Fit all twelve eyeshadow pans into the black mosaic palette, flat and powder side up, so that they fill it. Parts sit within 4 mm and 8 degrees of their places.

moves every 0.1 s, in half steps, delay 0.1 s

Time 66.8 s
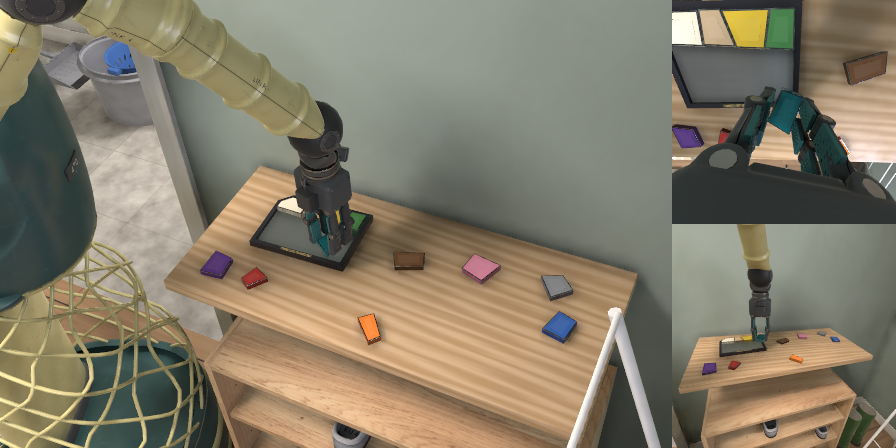C545 R472752494500600500571500430034e408600453

R502502511500536500500
R500504511500538500500
R501502513500538500500
R501502513500536500500
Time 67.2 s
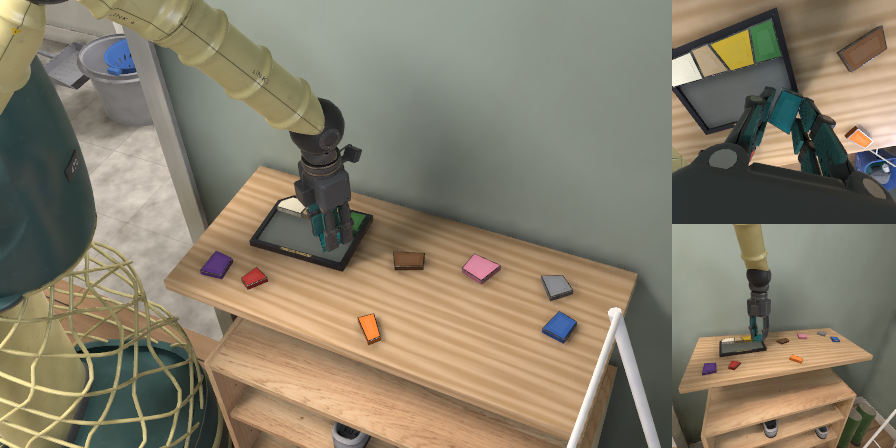C545 R472752496500600500549500413034e408599461

R501504513500536500500
R502504514500538500500
R502504517500538500500e500500535
R502506517500538500500
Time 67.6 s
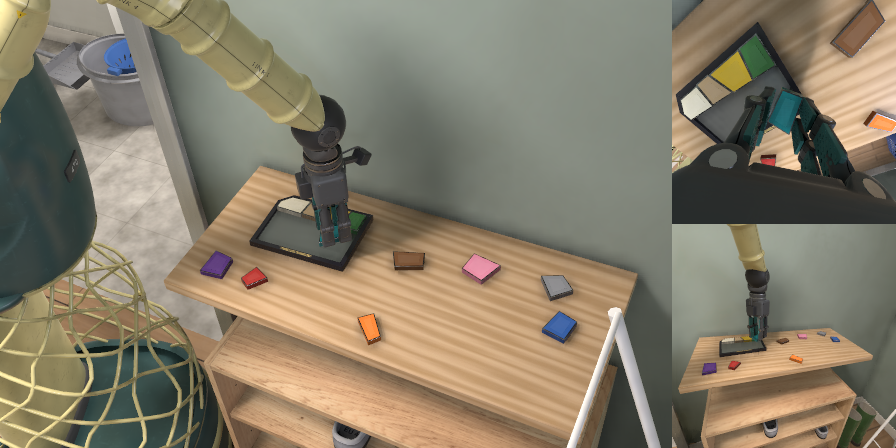C545 R473753499500600500522500403034e408598470

R501508516500538500500
R502508517500538500500
R503508519500536500500
R502510520500536500500
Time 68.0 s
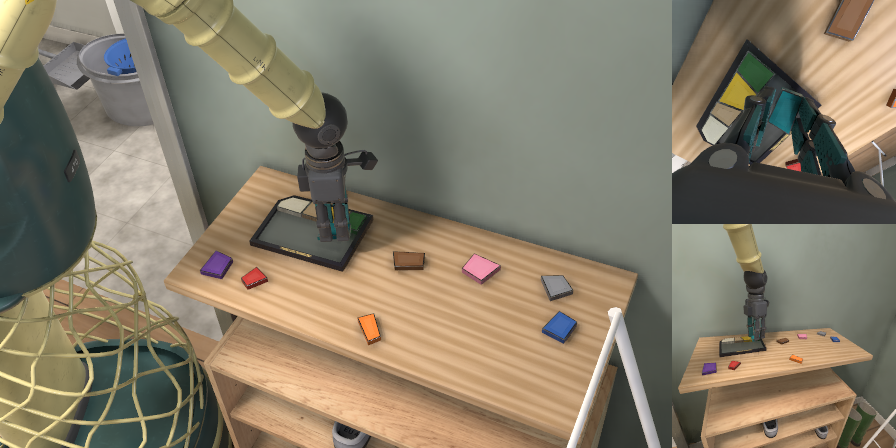C545 R473755503500600500494500400034e408599478

R503510519500532500500
R502510517500528500500
R502512514500522500500
R502512511500516497500
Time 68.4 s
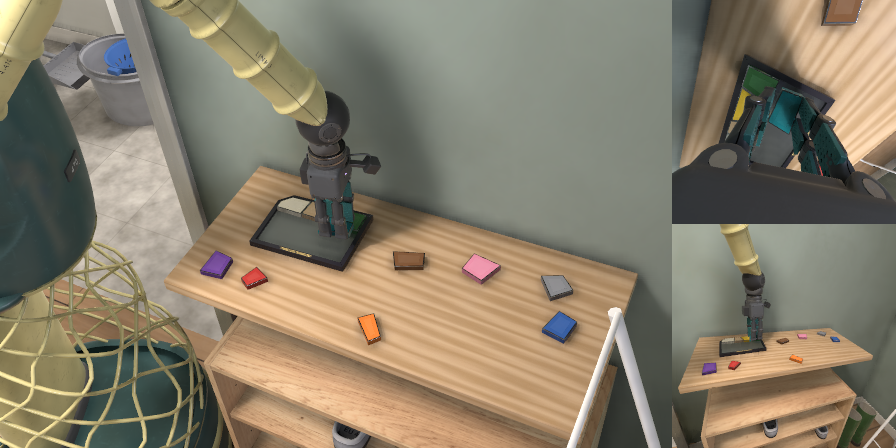C545 R474757507500600500471500404034e408600487

hold
R499502501500502500500
hold
hold
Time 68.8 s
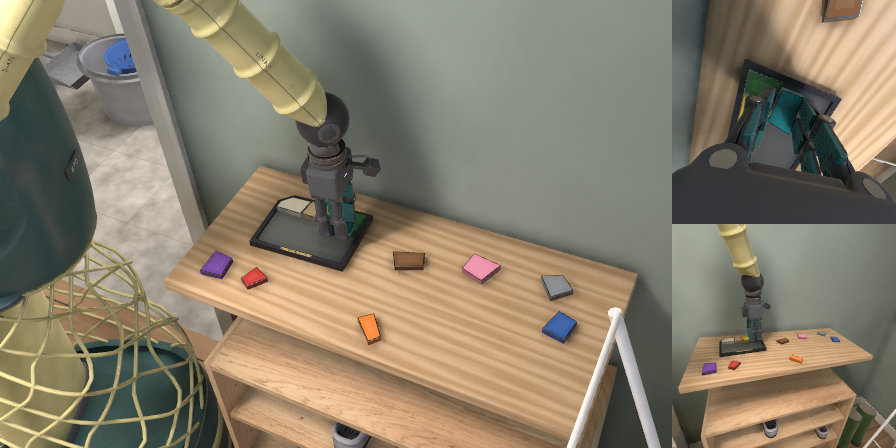C545 R474759508500600500466500406034e409601490

hold
hold
R500500500
R501502499
R503504497
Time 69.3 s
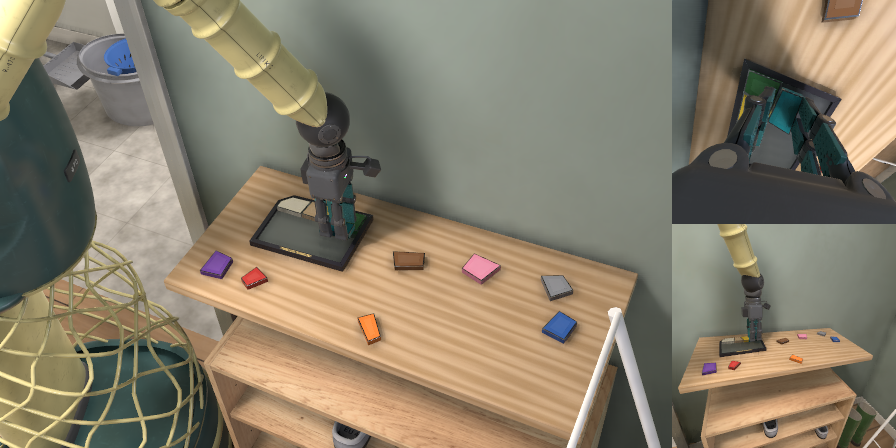C545 R474759508500600500466500406034e409601490

R501506499
R500504500
R500502500
R500502500
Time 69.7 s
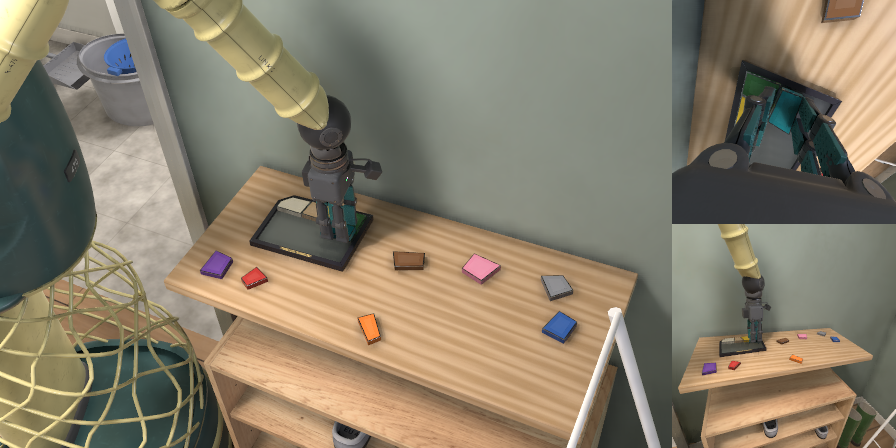C545 R474760507500600500466500406034e410602489

R500504500
hold
R500502500
R500502500
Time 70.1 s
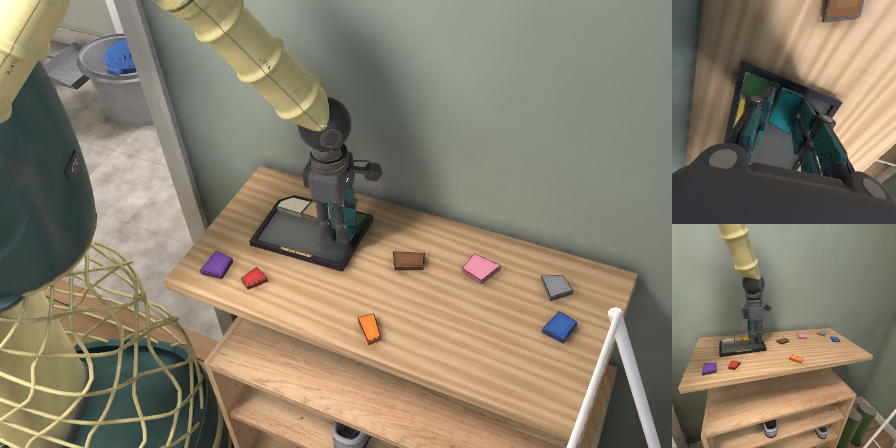C545 R474761507500600500466500406034e410603490

R500504500
hold
R500502500
hold
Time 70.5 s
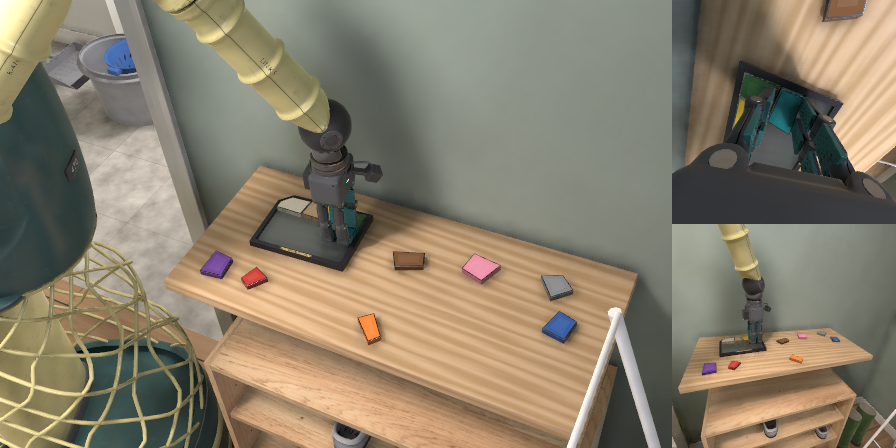C545 R474761507500600500466500406034e410603490

hold
hold
R499500501
hold
hold
R500500500
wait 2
R501500501
hold
R503500503
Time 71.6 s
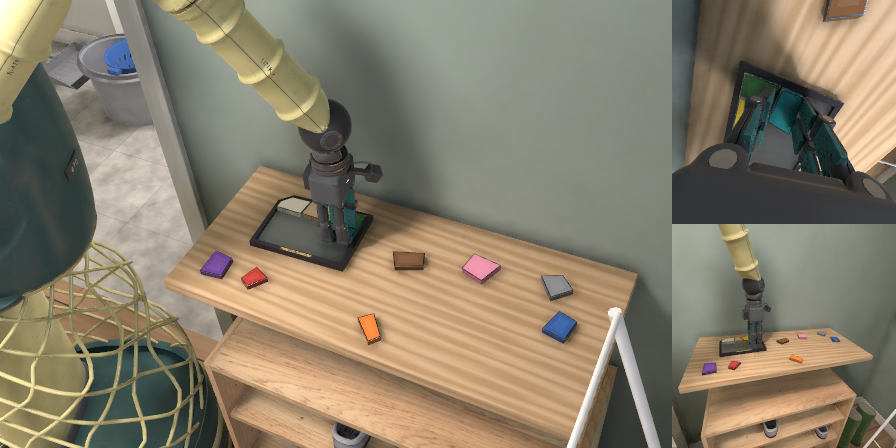C545 R475761507500600500466500406034e411603490

hold
hold
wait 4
R500502503500502500514
R500502503500502500503
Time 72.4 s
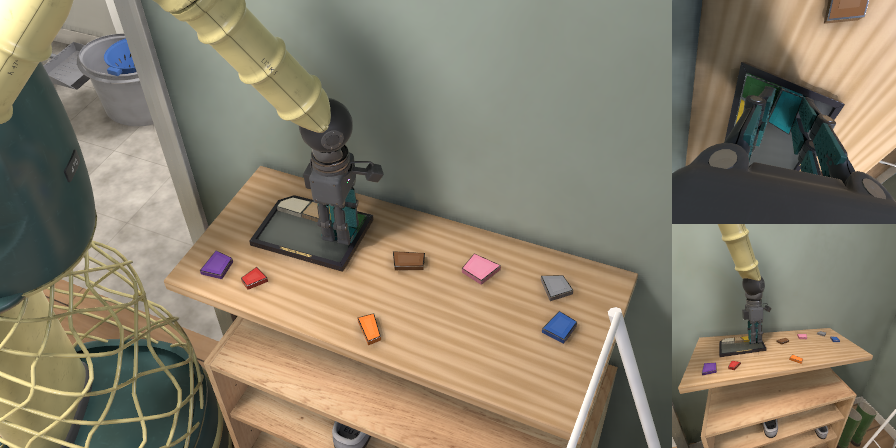C545 R475761508500600500466500406034e411603490

R500500500500500500505
hold
hold
hold
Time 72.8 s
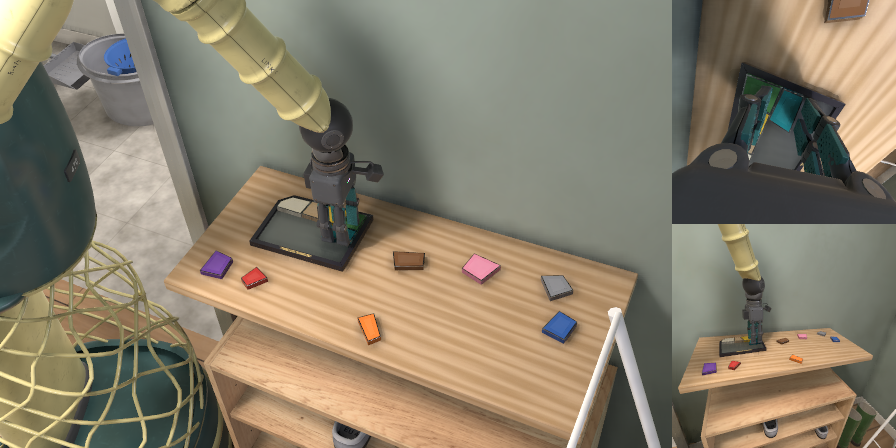C545 R475761508500600500465500406043e411603490

hold
hold
hold
hold
R503486500500494500500
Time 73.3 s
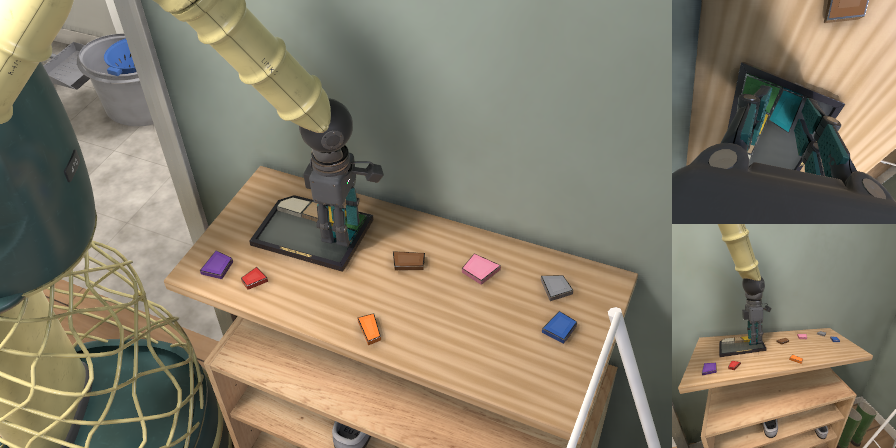C545 R475762508500600500465500406043e411603490

R509470498500486500500
R520466492500476500500
R532472487500468500500
R546478482500464500500
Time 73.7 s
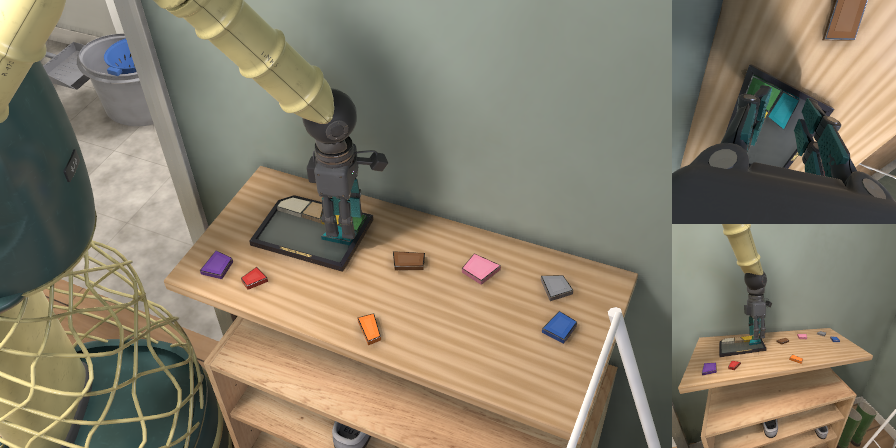C545 R478756507500600500478500402043e409601486

R553482478500462500506
R558484477500462500500
R559488476500464500500
R563490474500464500500
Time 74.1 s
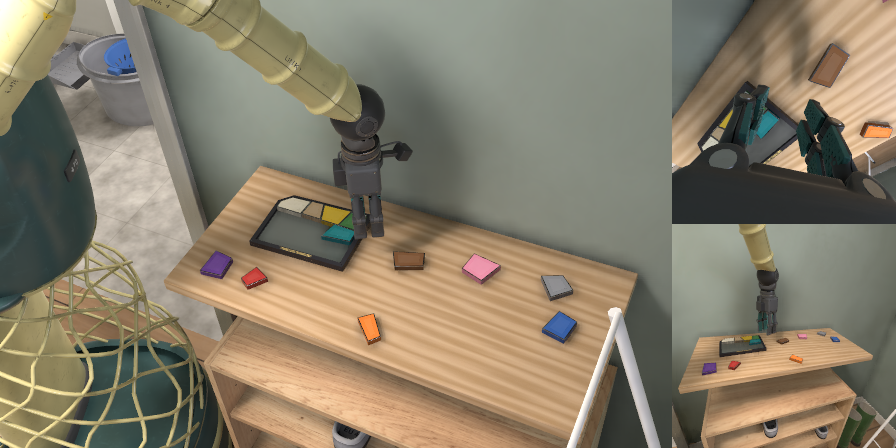C545 R490752502500600500507500400049e414604476

R568490473500464500506
R568492473499464499500e531534448
R566494472499462499500
R568496473500462500500
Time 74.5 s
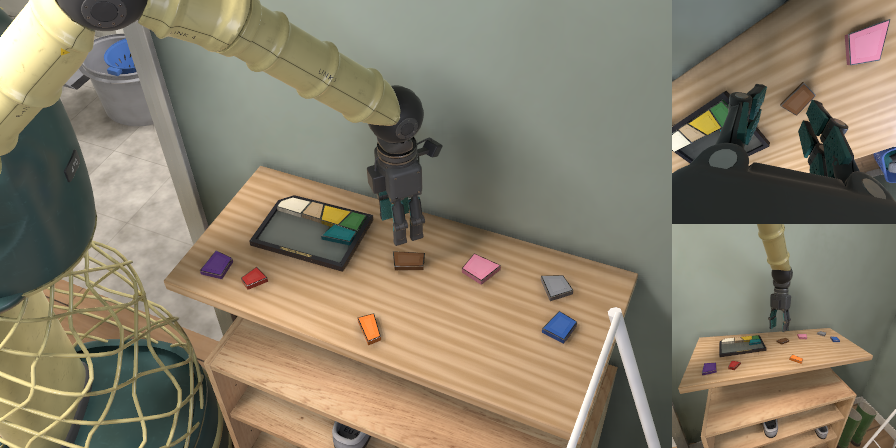C545 R504750496500600500534500406055e420611464

R568496473501464499500
R563498474500464497500
R561498474499464499500
R559500476500464500500
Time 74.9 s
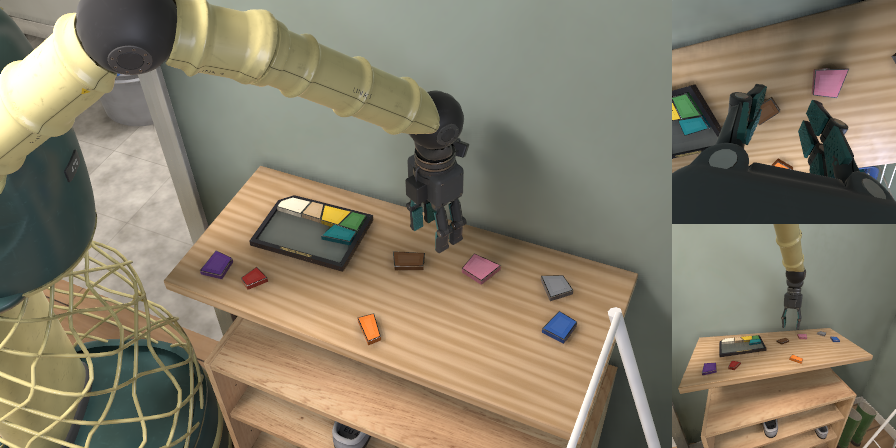C545 R518749490500600500559500419055e427620455

R559502476501462499500
R559506476500462497500
R558506477499464499500
R556506478500464500500
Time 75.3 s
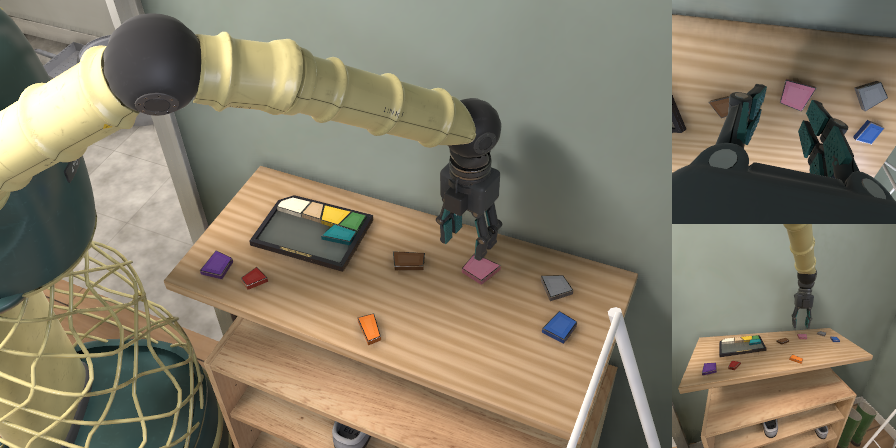C545 R531750484500600500579500439055e433630449

R557510480500464500500
R558512477500464497500
R558514477500464497500
R556514478499464499500
